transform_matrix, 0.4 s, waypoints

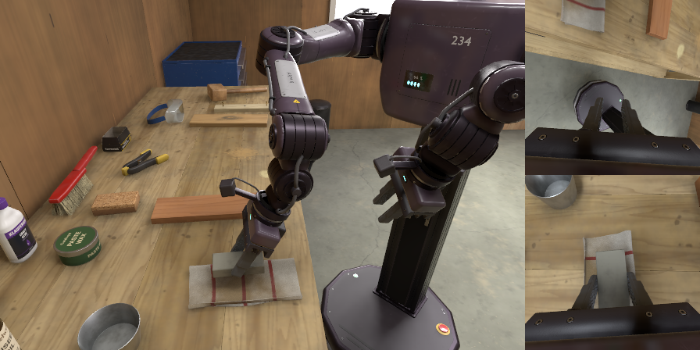R 640 -117 60, 36 -30 -88, -64 -77 1, 45. L 422 57 157, -13 -46 -88, -59 -68 44, 28. Camera 934 250 539, -60 -60 -52, -70 71 -1
right matrix: 0.682 -0.637 0.358 0.640 -0.561 -0.771 -0.303 -0.117 0.469 0.006 -0.883 0.060; gripper: 0.045
left matrix: 0.795 -0.593 -0.126 0.422 -0.577 -0.675 -0.459 0.057 0.187 0.438 -0.879 0.157; gripper: 0.028

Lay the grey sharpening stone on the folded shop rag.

right matrix: 0.665 -0.657 0.355 0.633 -0.581 -0.754 -0.308 -0.097 0.470 -0.002 -0.883 0.050; gripper: 0.035
left matrix: 0.795 -0.593 -0.127 0.422 -0.577 -0.675 -0.459 0.057 0.187 0.438 -0.879 0.157
